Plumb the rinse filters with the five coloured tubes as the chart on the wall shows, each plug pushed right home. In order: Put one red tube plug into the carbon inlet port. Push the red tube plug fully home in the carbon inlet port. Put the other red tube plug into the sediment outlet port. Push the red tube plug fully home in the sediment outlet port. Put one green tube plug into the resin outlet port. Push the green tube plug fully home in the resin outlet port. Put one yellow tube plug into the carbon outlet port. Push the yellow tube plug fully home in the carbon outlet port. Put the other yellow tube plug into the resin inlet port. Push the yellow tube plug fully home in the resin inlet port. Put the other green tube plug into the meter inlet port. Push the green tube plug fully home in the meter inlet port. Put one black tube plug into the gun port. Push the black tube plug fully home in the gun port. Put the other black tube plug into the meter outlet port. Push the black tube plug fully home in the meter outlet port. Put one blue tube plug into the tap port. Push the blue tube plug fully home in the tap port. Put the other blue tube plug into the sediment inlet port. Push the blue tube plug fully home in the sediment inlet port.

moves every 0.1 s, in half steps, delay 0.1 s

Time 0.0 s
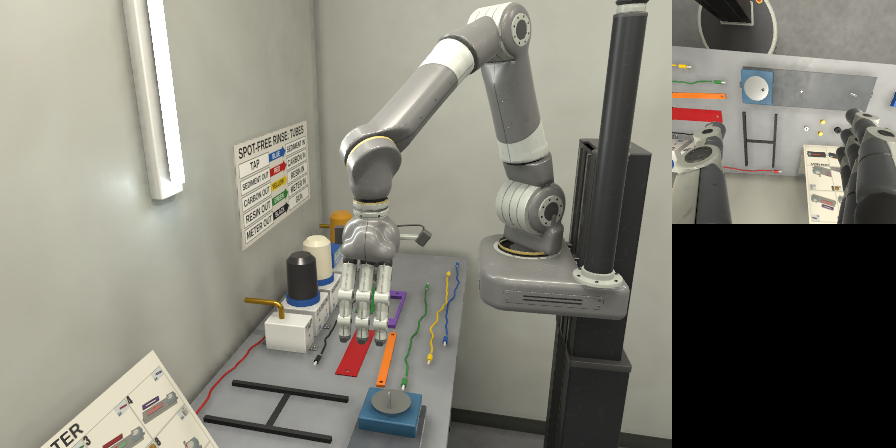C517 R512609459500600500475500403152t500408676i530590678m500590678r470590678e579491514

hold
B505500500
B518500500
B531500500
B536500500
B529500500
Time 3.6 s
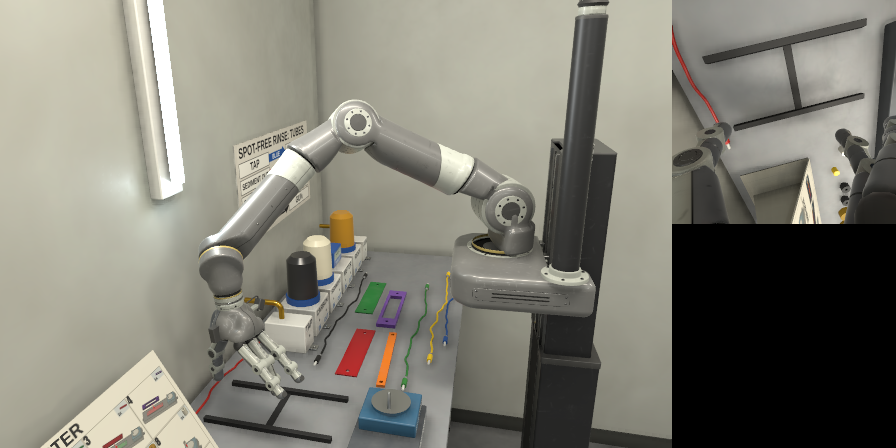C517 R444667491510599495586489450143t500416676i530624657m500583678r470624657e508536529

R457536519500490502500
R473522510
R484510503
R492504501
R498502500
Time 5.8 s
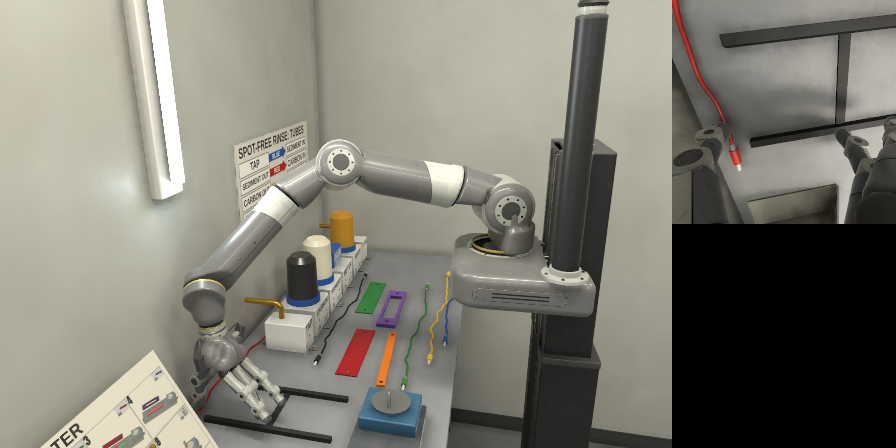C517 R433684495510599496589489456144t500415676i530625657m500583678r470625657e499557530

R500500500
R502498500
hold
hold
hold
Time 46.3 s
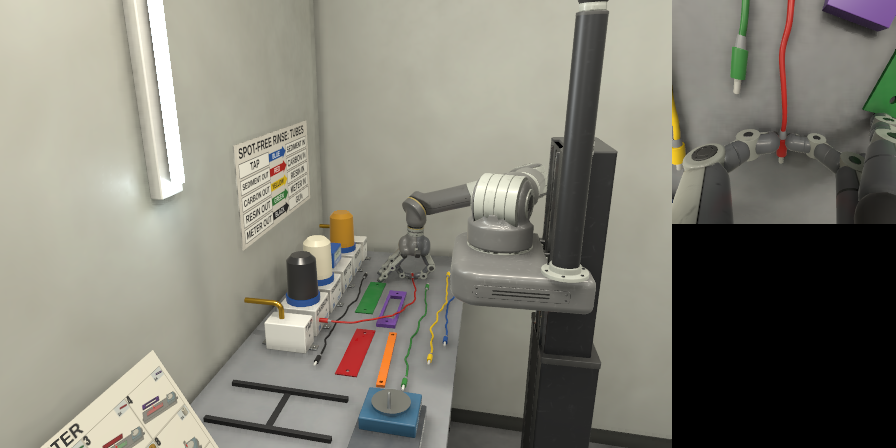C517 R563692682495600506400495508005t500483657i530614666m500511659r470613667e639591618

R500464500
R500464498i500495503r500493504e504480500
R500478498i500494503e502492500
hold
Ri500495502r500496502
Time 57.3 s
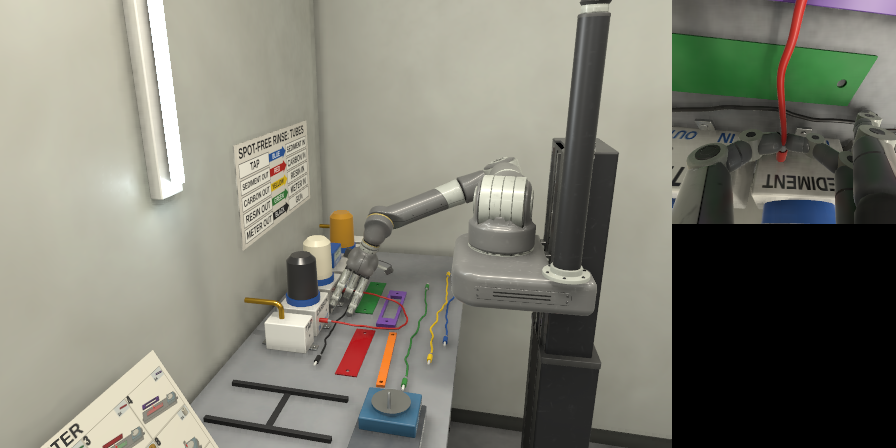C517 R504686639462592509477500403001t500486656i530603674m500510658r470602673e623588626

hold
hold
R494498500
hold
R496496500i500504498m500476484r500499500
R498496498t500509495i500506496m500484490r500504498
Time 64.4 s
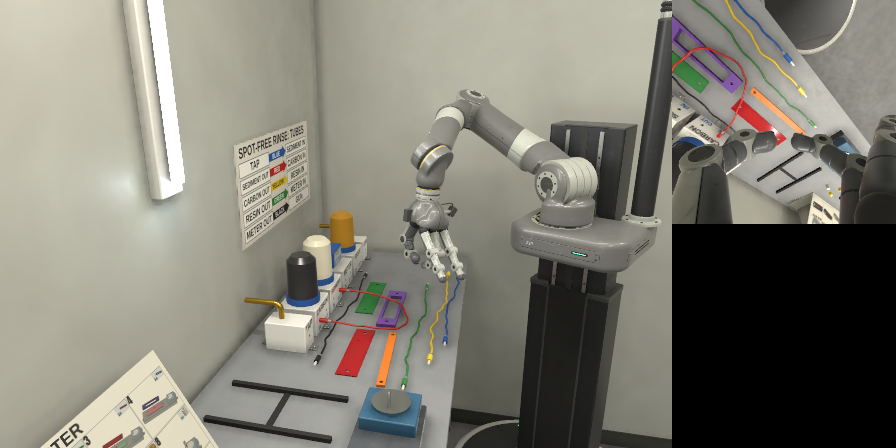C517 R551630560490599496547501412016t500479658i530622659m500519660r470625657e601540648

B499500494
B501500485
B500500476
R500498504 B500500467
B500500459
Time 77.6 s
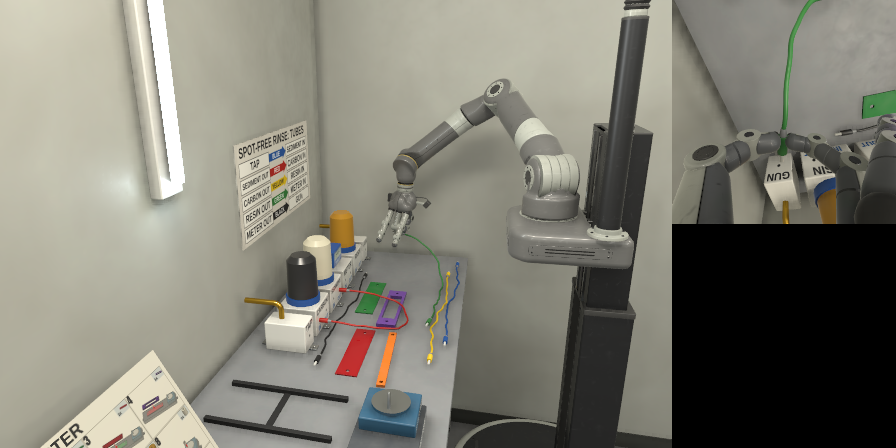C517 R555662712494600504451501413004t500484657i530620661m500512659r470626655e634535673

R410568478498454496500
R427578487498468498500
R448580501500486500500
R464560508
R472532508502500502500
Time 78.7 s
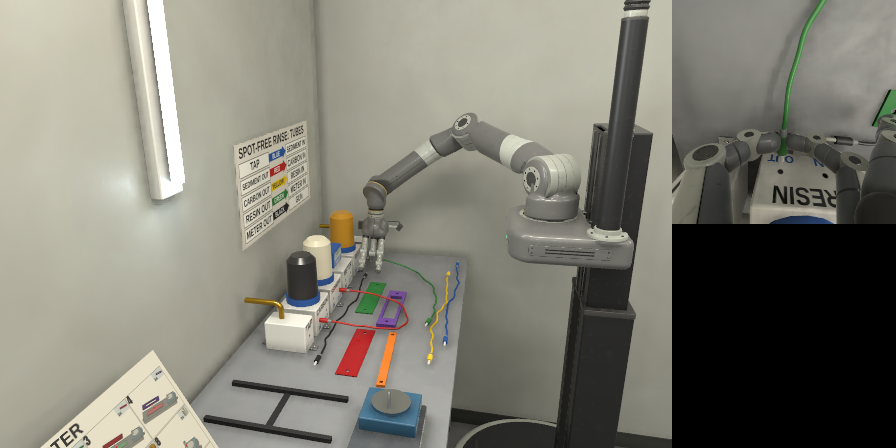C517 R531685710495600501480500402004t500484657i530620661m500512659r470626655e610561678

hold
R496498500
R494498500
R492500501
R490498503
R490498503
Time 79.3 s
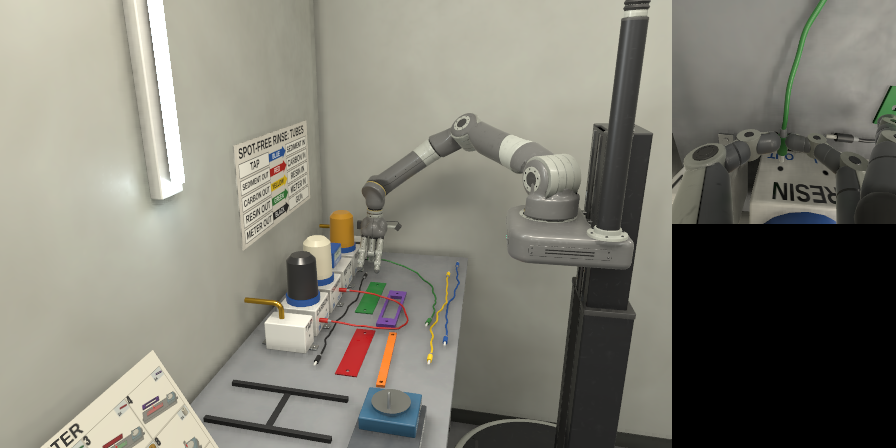C517 R530685710495600501479500402004t500484657i530620661m500512659r470626655e610562678

R490498503
R490498503
R490500503
R488500501
R488500503
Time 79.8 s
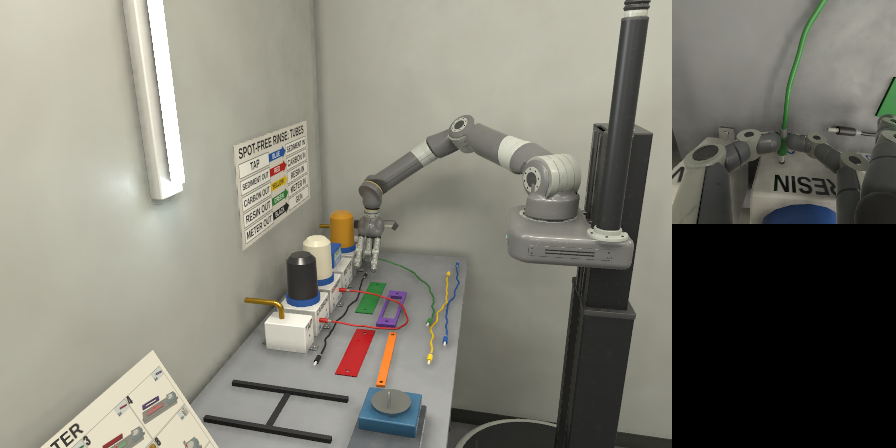C517 R527684711495600501479500402004t500484657i530620661m500512659r470626655e607563677

R490498503
R490498503500500502500
R488498503
R488498501502500502500i500506494r500501499
R500500500500500500500r500504495
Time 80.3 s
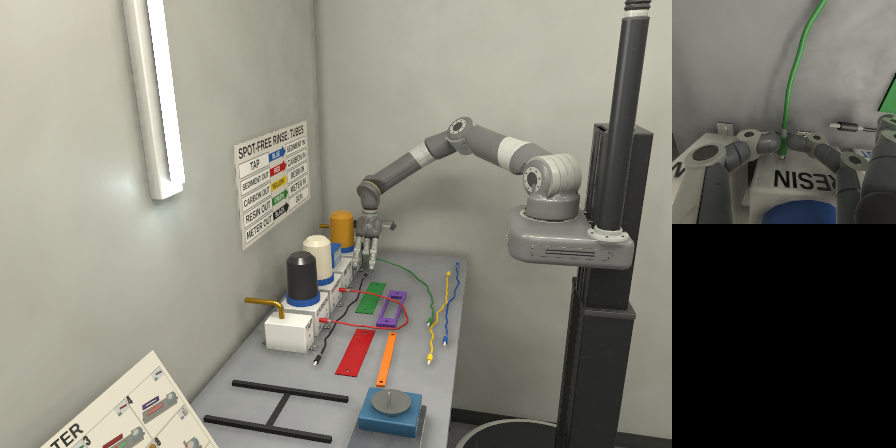C517 R525684712494600501480500402004t500484657i530620661m500512659r470627655e606564677

Rr500505495
Rr500505495
Rr500505495
Rr500502497
hold
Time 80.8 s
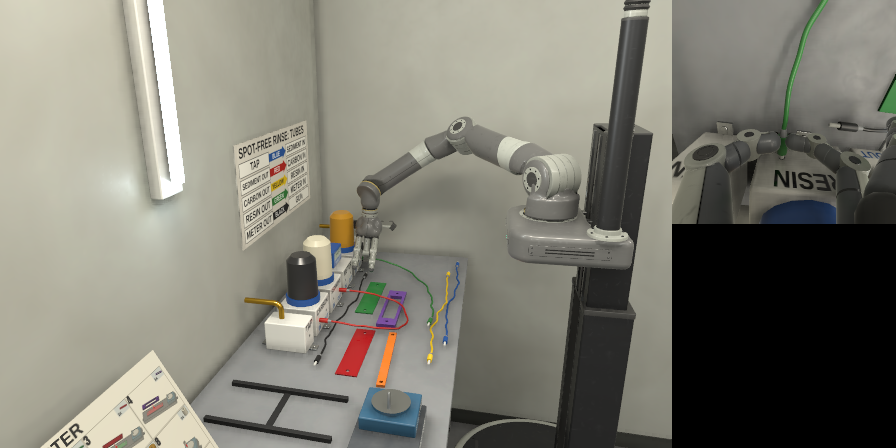C517 R525684712494600501480500402004t500484657i530626655m500512659r470631651e606564677

R500498500t500511494m500482489r500497503
R500498500t500503498m500494497r500502498
Rt500499500m500501500r500502498
Rt500498500m500502500
Rt500497500m500503500r500503497
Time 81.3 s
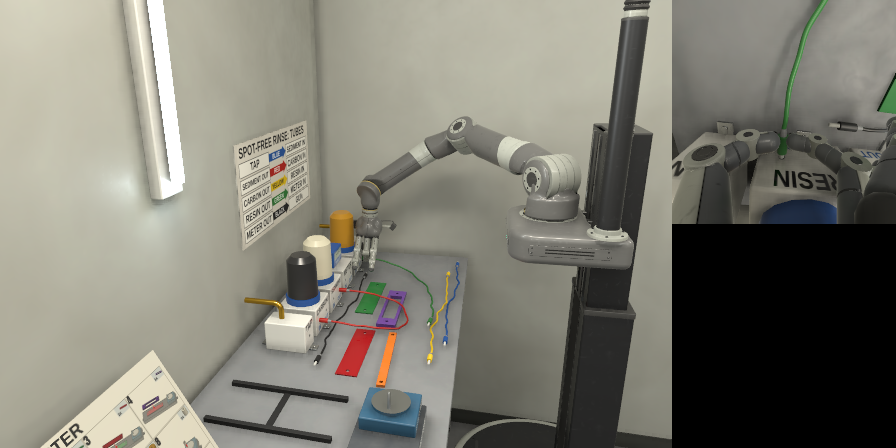C517 R525684712494600501480500402008t500482657i530626655m500514660r470628654e606564677

Rt500496500m500504500
Rt500495500i500499501m500505499r500501499
Rt500498500r500499501
Rm500502500r500497503
Ri500499501r500497503
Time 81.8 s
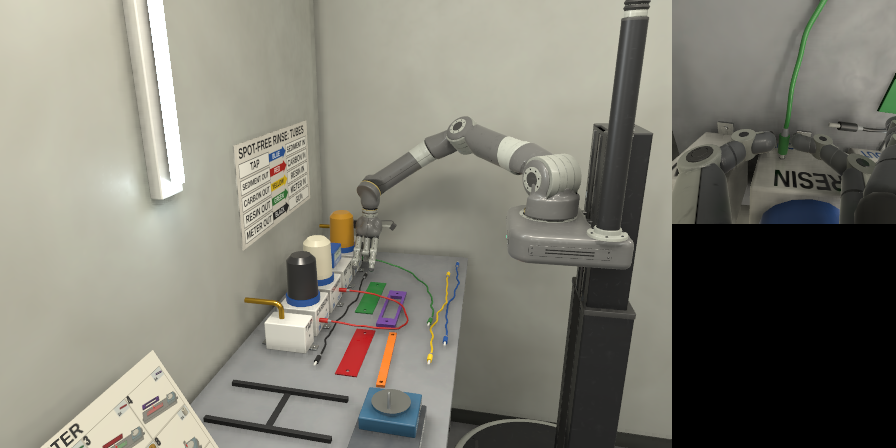C517 R525684712495600501480500402018t500478657i530625656m500519659r470629653e606564677

R502500500500502502500r500496504
R508504497503502512500r500495504
R512506497506504524500t500500501r500496503
R514506495508504530500
R514506493508502530500r500501499
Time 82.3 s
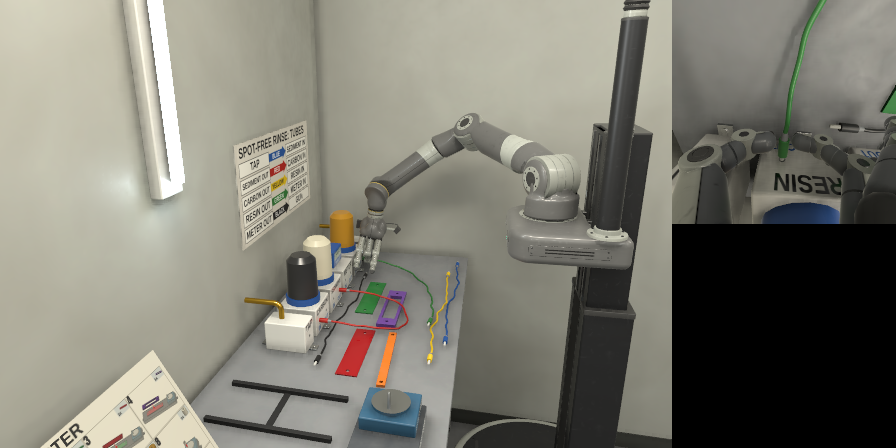C517 R527685712483598504478500402018t500478658i530625656m500519660r470623658e612562678

R512506493506502530500r500502499
R512506493504502528500
R508504495503502518500
hold
hold
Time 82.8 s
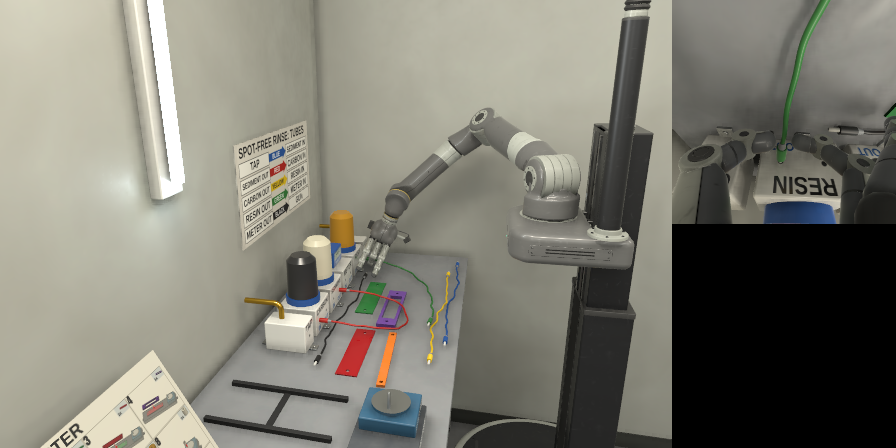C517 R529686710463592510476500403018t500478658i530625656m500519660r470625657e626558681

hold
Rt500505500m500495500
hold
Rt500505500m500495500
Rt500504500m500495500
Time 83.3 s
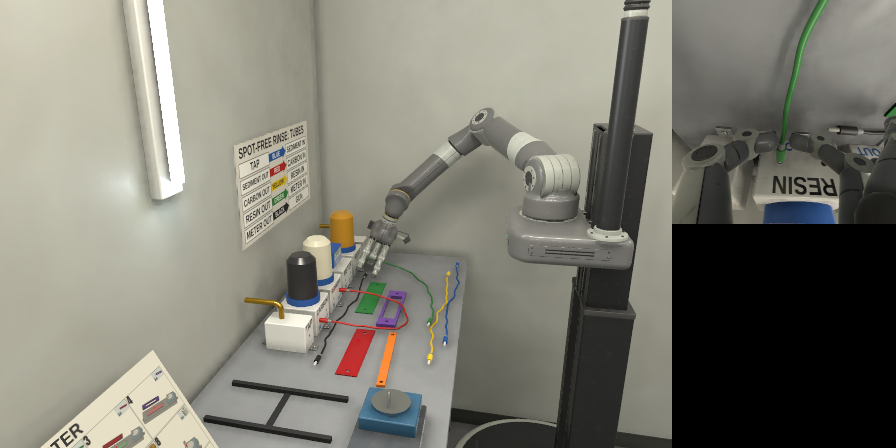C517 R529686710463592510476500403010t500482658i530625656m500515660r470625657e626558681

Rt500504500m500495500
Rt500504500m500495500
Rt500499499m500495500
Rm500494499
Rt500505497i500498502m500493496r500499501
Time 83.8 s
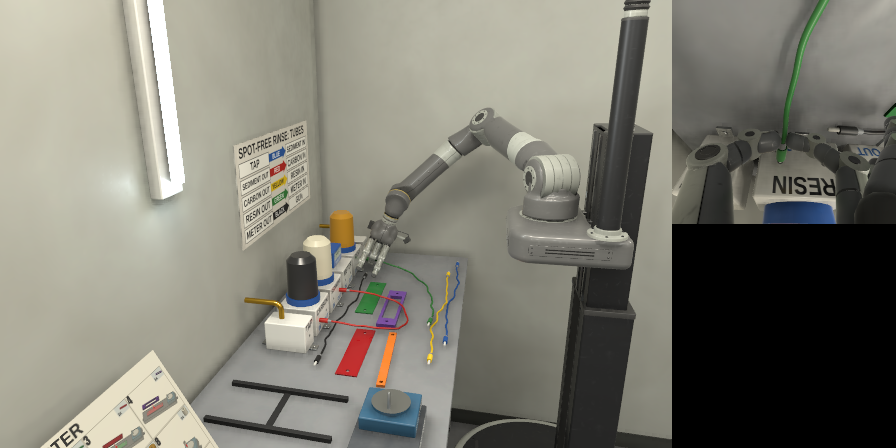C517 R529686710463592510476500403004t500483659i530625656m500511661r470625657e626558681

Rt500513493i500496504m500484489r500496504
Rt500519489i500493506m500477482r500492507
Rt500518489i500492506m500475482r500491507
Ri500492506r500492507
R498498498i500492506r500492506
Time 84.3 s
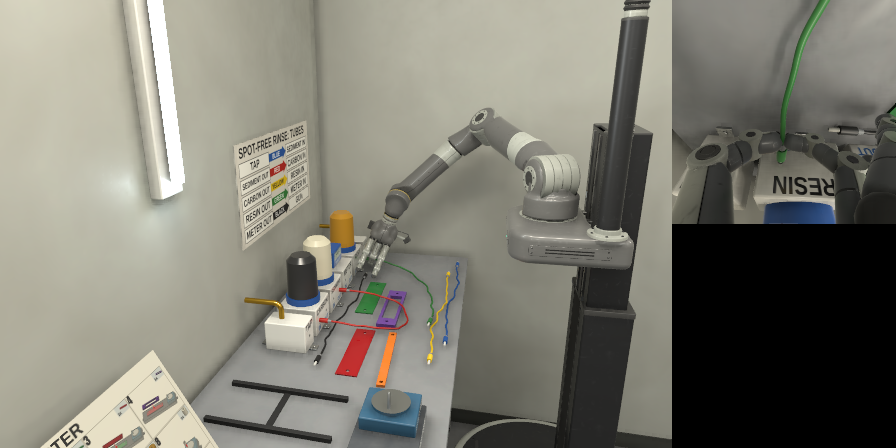C517 R529686710463592510476500403000t500486657i530617663m500509659r470616664e626558681

Ri500492505r500492505
R496496498i500492505r500492505
R492496499i500492505r500494504
R488498501i500492505r500493504
R486500503i500492505r500495503
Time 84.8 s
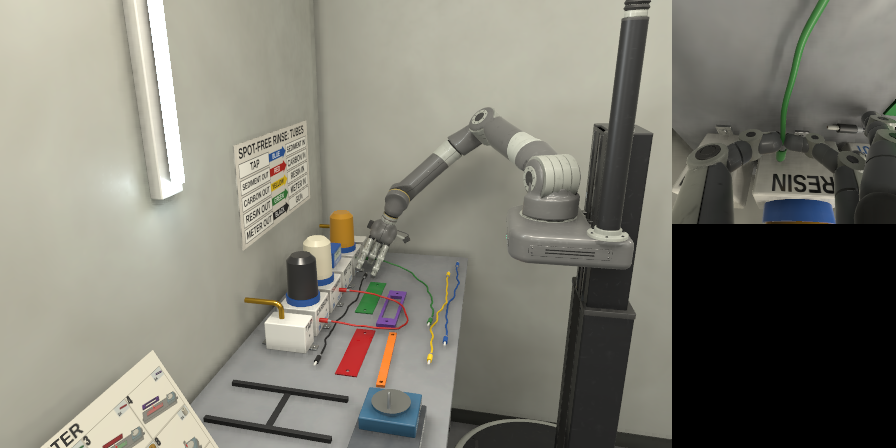C517 R528686710463592510476500403000t500486657i530605671m500509659r470606671e626558681

R486500503i500492504r500497501
R484498503500498500500r500498501
R482498503i500496502r500498501
R480498503r500496502
R482500501r500497501
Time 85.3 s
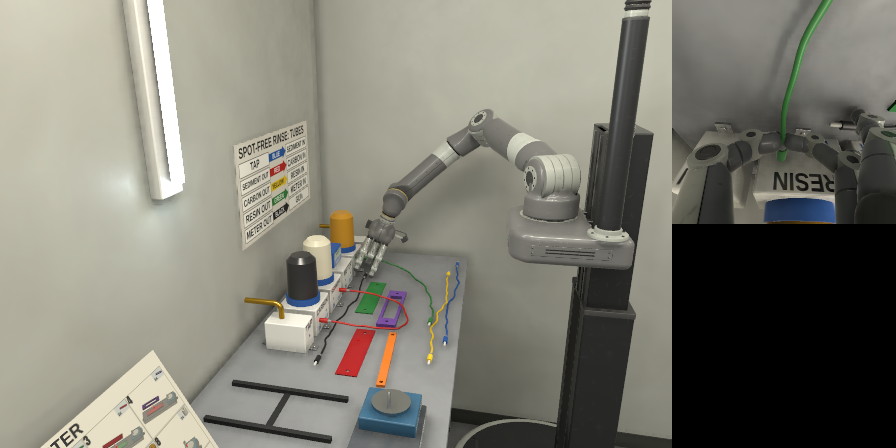C517 R527686711463592509476500403000t500486657i530596676m500510659r470600674e625559681

R482500501i500499500
R480500501r500497501
R478498503r500495502
R476498504
R474498504
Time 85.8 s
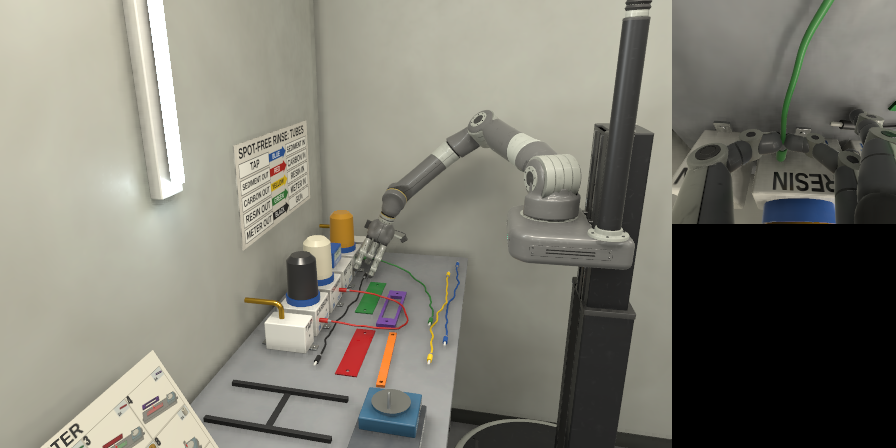C517 R526686711463592509476500403000t500486657i530594676m500510659r470599674e624560681

R498502500500500500500
R498500498
hold
hold
R492500501
hold
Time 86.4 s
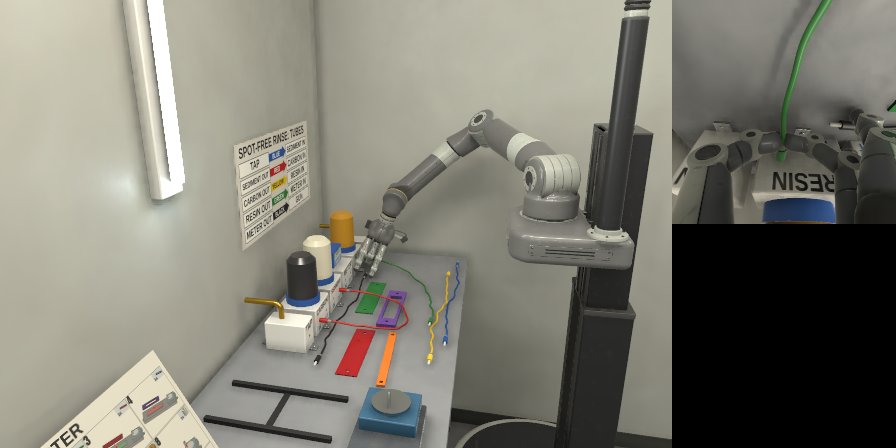C517 R526686711463592509477500403000t500486657i530595676m500509659r470597675e625560681

R494500500
R496498498t500514492i500504498m500479487r500501500
R500498496t500505496i500515492m500491494r500513493
R508480493500502498500t500496500i500521488m500505500r500516491
R517454491500502496500t500494501i500522486m500509501r500524484
R533428480499498488500t500494501i500517487m500510501r500516489
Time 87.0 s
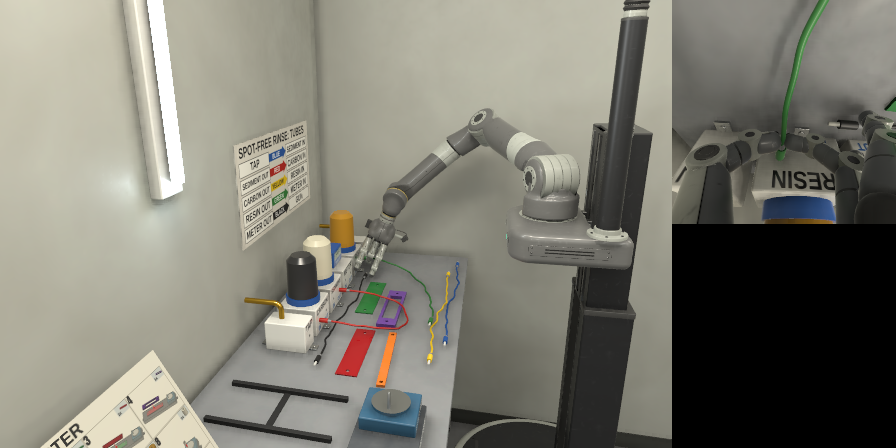C517 R527684710463593509476500403003t500484658i530608670m500511659r470607670e625557681

R548412461496492474500t500496500m500506501r500511491
R544430431496482474500r500504496
R531464398499472482500e504446476
R524492378499466488500
R520502372499462492500
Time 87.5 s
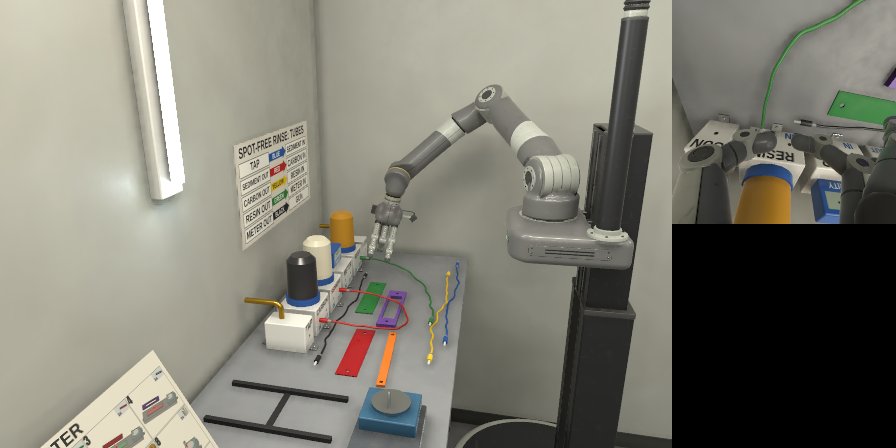C517 R536667698476597505486502401017t500479658i530624657m500519660r470624658e628538674

R515504369500460494500
R517502367500462494500e478470477
R517502367502462494500e472472476
R515502367502462494500e464474474
R515500367500462494500e460478473
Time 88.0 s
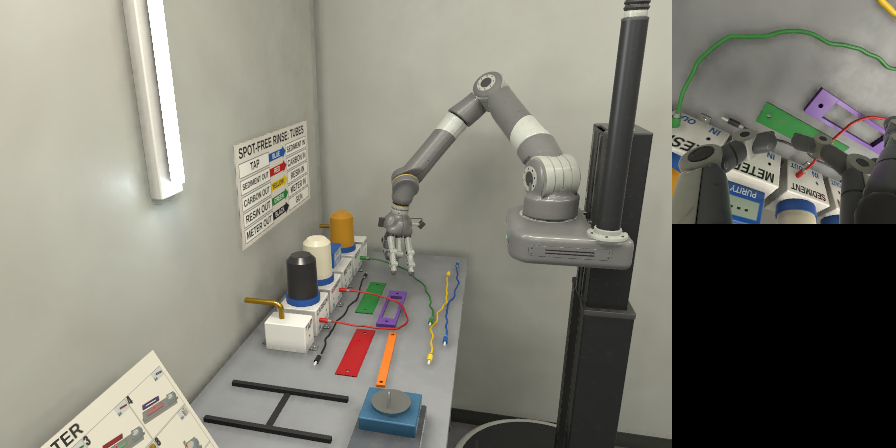C517 R542667659482598499525504403017t500479657i530624657m500519660r470625657e623528667

R515498369500464494500e456480471
R518498371500464494500e452484469
R518500373500462494500e448490467
R518502371500462494500e442494466
R517500369502464494500e435498462
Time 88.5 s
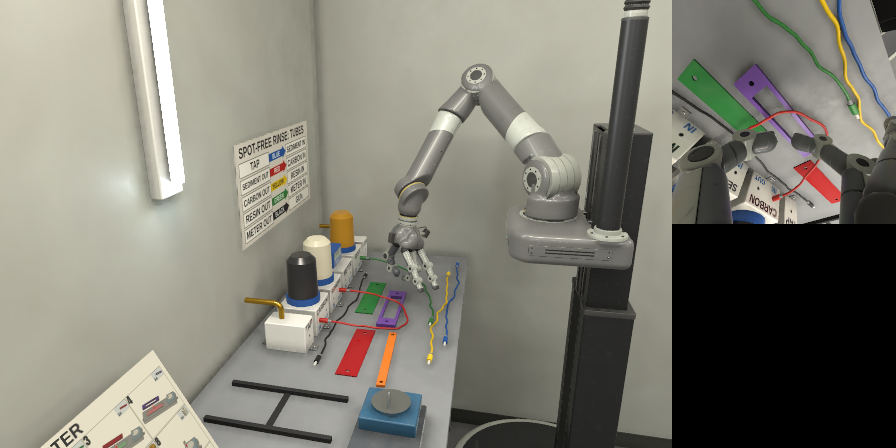C517 R547667623488599495558503419017t500479657i530624657m500519660r470625657e609523658

R519500368502464494500
R518500371500462494500
R518502373500462496500
R518504373500464496500e422518445
R518506371502464494500e418526441
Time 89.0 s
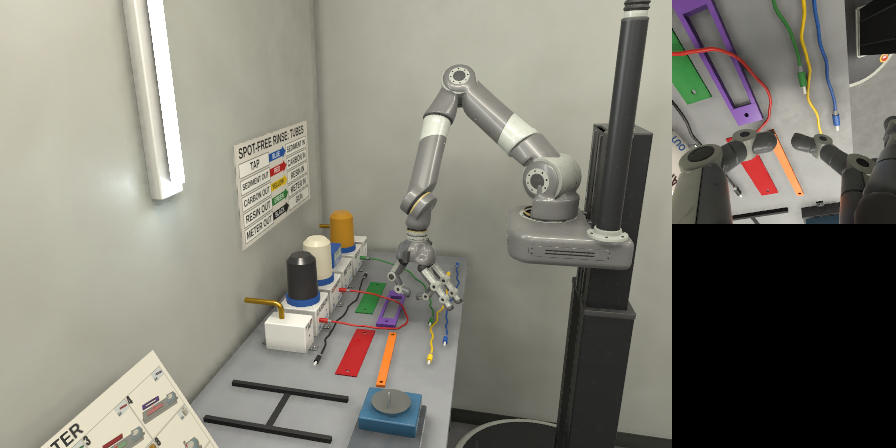C517 R552667587495600494583501445017t500479657i530624657m500519660r470625657e590523644

R515510369502464494500e417532429
R514524383500472496500e421540427
R512544407500482498500e427550433
R510550437500490498500
R506540466498496500500
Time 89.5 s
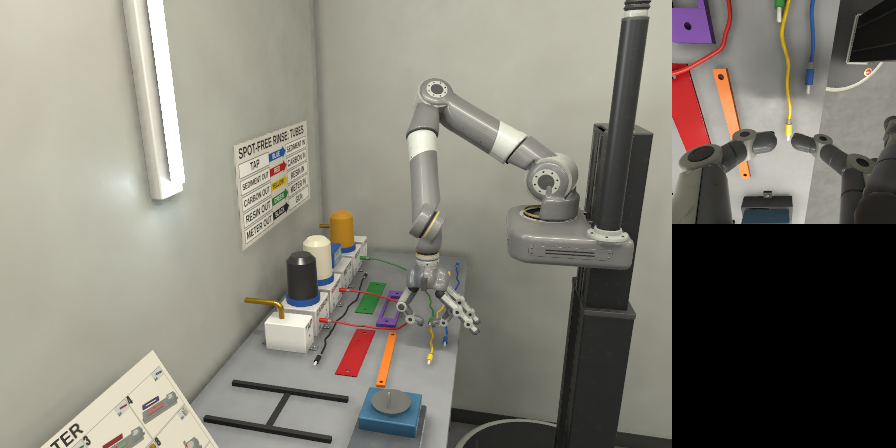C517 R557674554501600495595498470017t500479657i530624657m500519660r470625657e567533625

R501524486
R502512496
R500504498
hold
hold
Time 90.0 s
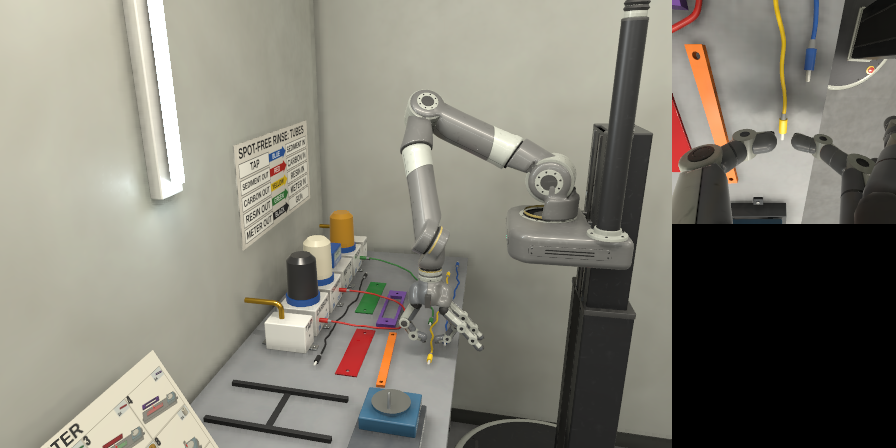C517 R557680549501600494596497472017t500479657i530624657m500519660r470625657e562539620

hold
hold
R502522500t500496500m500504500
R504544500
R504550500m500503500
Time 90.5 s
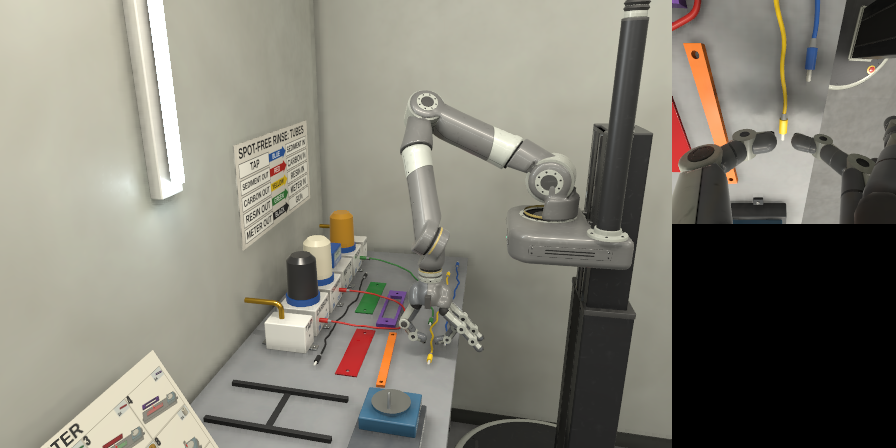C517 R557682549501600494596497472018t500478657i530624657m500520660r470625657e561540620

R504542500e482536495
R504530502e486530499
R502520502
R500510500
R498504498
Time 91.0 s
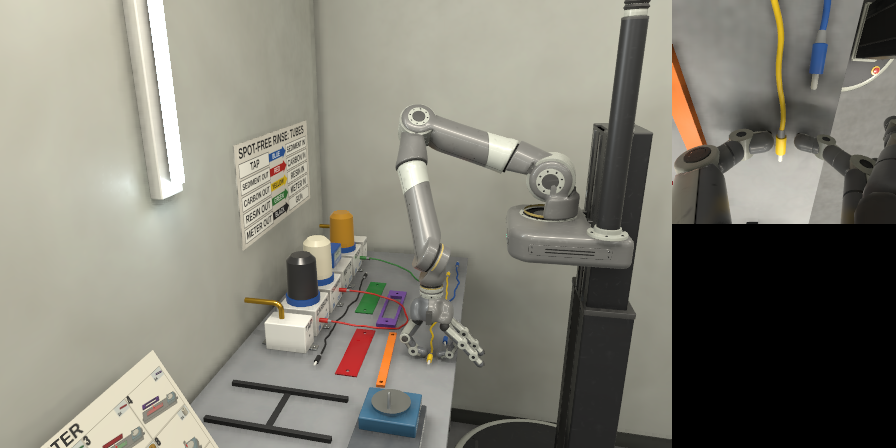C517 R558692549501600494596497472024t500475657i530624657m500523660r470625657e556548618

Rt500500501
hold
hold
Rt500505501m500495500
hold
Rm500495500
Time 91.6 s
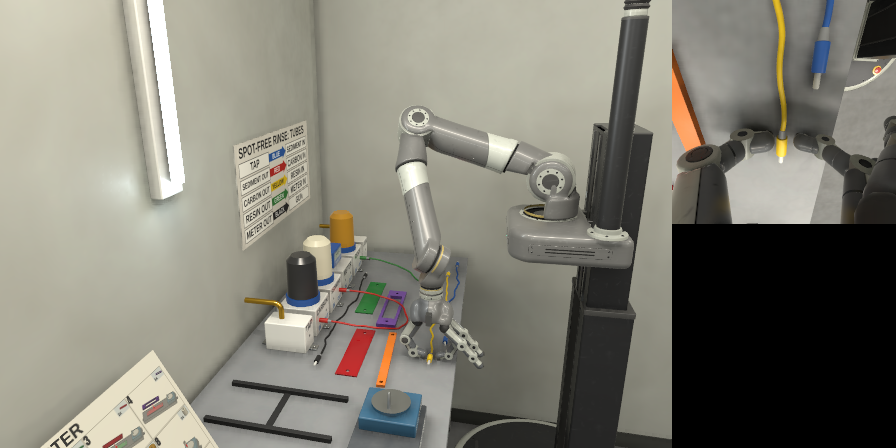C517 R558693549501600494596498472022t500476658i530624657m500522660r470625657e556549618

Rt500503500m500495500
Rt500503500m500495500
Rt500503500m500495500
Rt500499500m500498500
Rt500504497i500498502m500491495r500497503
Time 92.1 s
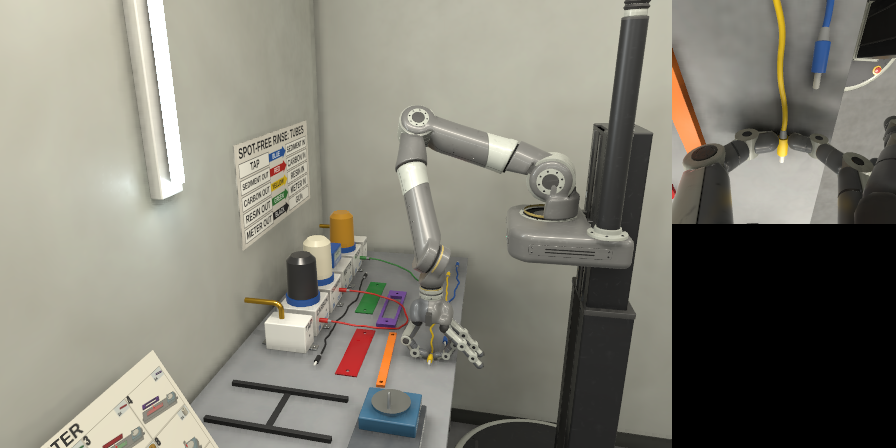C517 R558693549501600494596498472009t500482658i530624657m500514661r470625657e556549618

Rt500510493i500495504m500482488r500494505
Rt500515491i500493506m500476483r500493506
Ri500492506m500478485r500492506
Rt500516492i500492506m500477485r500492506
R500492502i500492506r500492506
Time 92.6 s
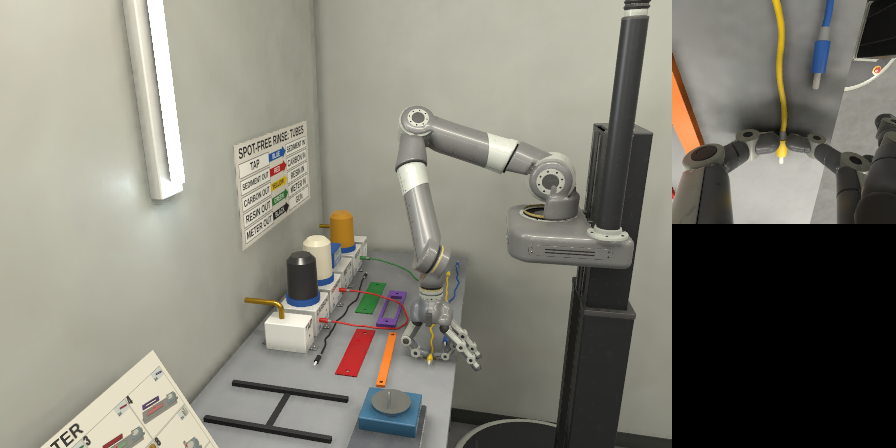C517 R558693549501600494596497472005t500483656i530617663m500512658r470616664e556549618

R502480502i500492505r500492505
R502468500i500492505m500476485r500492505
R500460500i500492505r500492505
R498468500i500492504r500492505
R500486500i500492504m500475484r500492504
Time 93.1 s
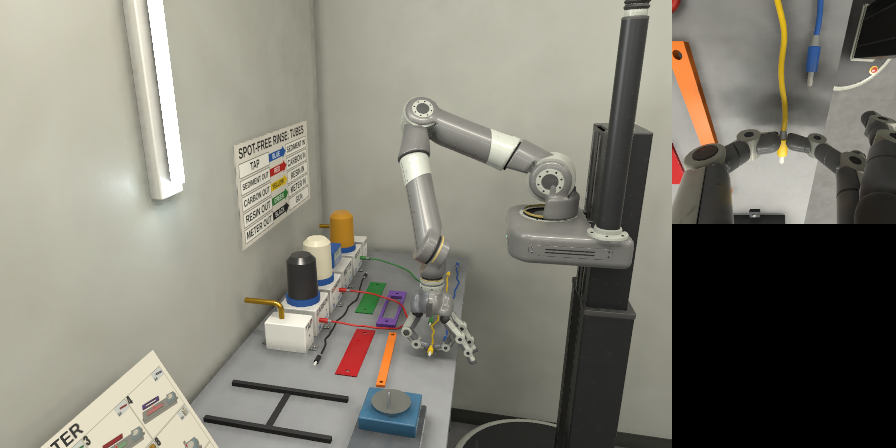C517 R558685549501600494596498472005t500484657i530605671m500512659r470604672e559543619

R500498500i500493504
R500500500r500496502
Ri500496502r500496501
Ri500514492r500515492
Ri500516491
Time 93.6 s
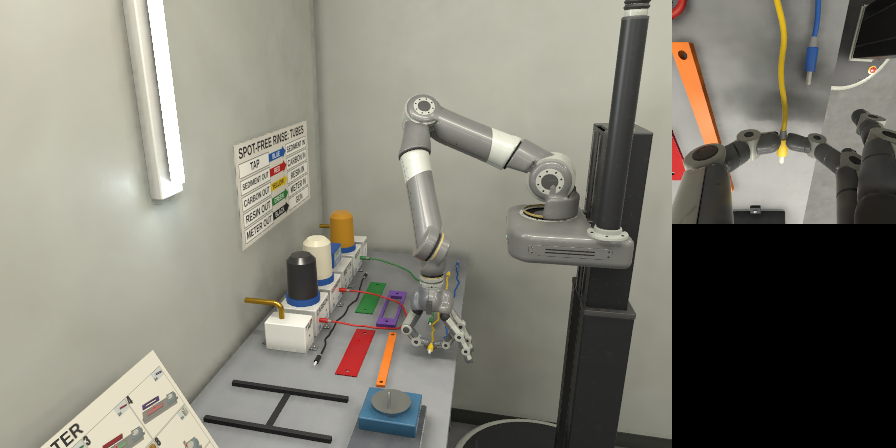C517 R558684549501600494596497472005t500484657i530597675m500512659r470596676e560541619

Ri500515491r500515491
Ri500515489r500513490
Ri500513490r500512491
Ri500510492r500512490
Ri500507495
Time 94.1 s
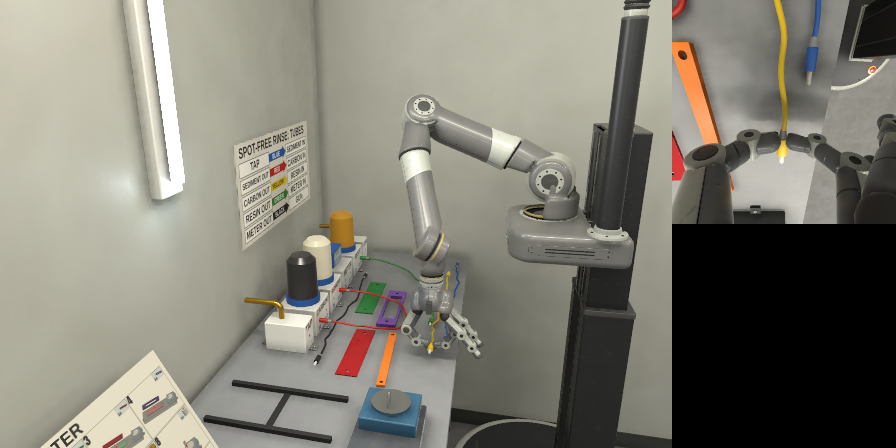C517 R558685549501600494596497472005t500484657i530622659m500512659r470621660e560542619

hold
hold
hold
R498472500500502500500e515482511
R496440504500506500500e534456522
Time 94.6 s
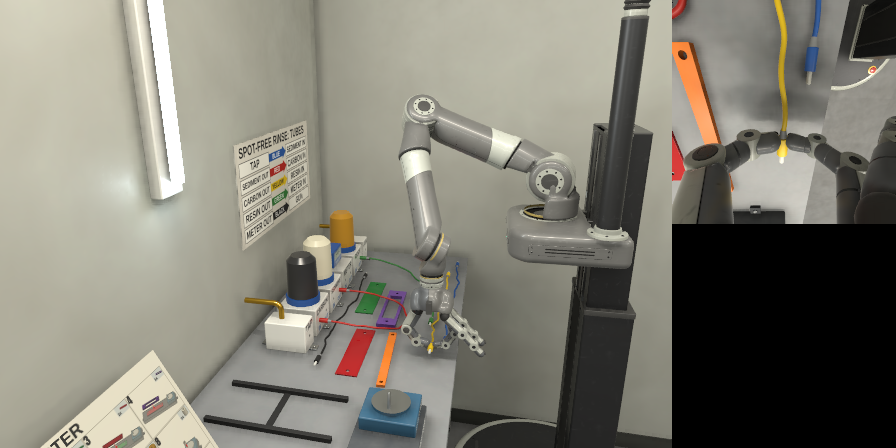C517 R558685549501600494596497472005t500484657i530626656m500512659r470626656e560542619

R495408518496516502500e559428540
R492390535494526506500e584414557
R487396549493536509500
R484408557491542509500
R480414559489546509500
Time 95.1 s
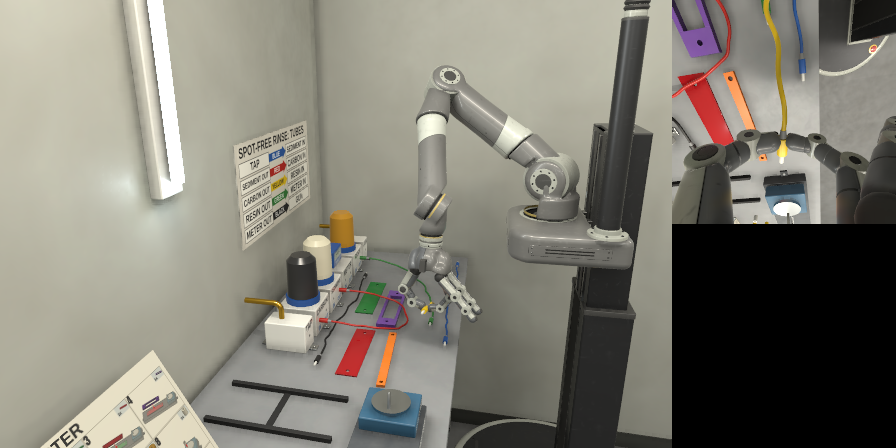C517 R555658557493599490587501450005t500484657i530625656m500512659r470626655e578523631

R476418558491546509500
R472428558491548509500e603444517
R460448563492552507500e582454501
R446474568494554502500e542476497
R430510567498556498500e488504497
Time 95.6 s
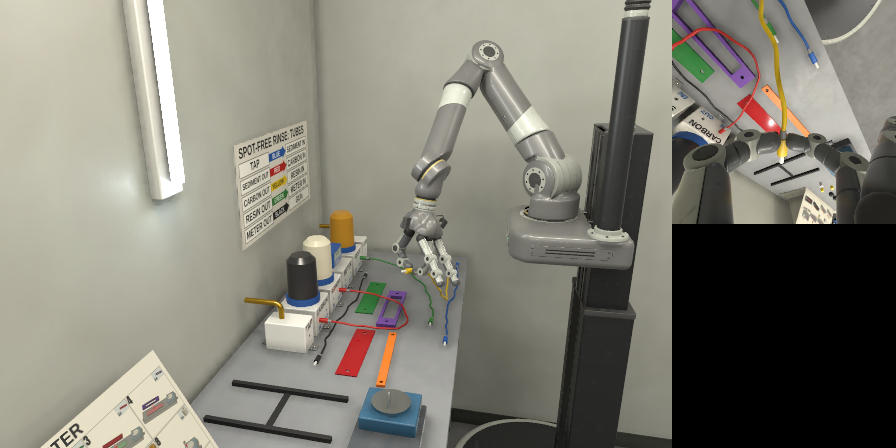C517 R548640572481597487559501419005t500484657i530625656m500512659r470626655e606507638

R420542561500556494500
R413568554501552492500
R413584554503550490500
R413588554503548490500e406580504
R415588552503546490500
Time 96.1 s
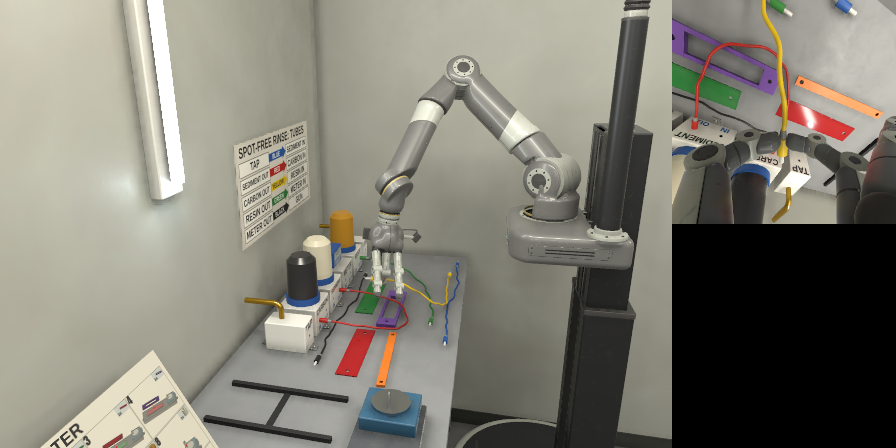C517 R523655590484599497507498400005t500484657i530625656m500512659r470626655e591516639

R423592547503540492500
R432594539504532494500
R450590525502518498500
R463576514502506500500e460566497
R471548510e474548498
